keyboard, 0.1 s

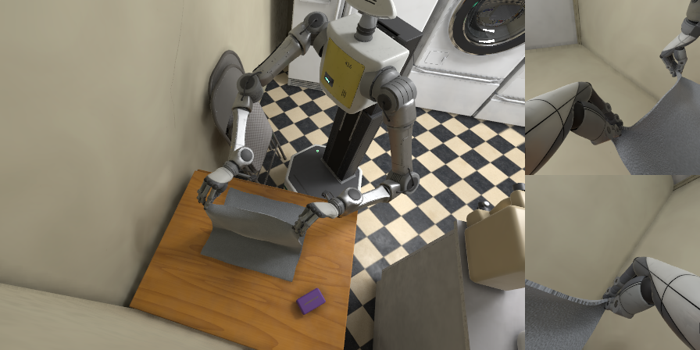R -222 877 408, -52 56 -64, -32 -83 -46, 0, tips 18 45 134, 26 57 137, 5 44 132, -11 51 132. L 106 878 314, -70 40 -60, 46 88 5, 0, tips 17 -42 135, 26 -52 135, 8 -52 136, -11 -52 132. Camera 1889, -2 86 52, 100 2 0

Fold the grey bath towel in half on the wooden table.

R> d4 f17 w15 i1 l2 L> d4 f17 w15 i3 q2 l1 index 0 1 0
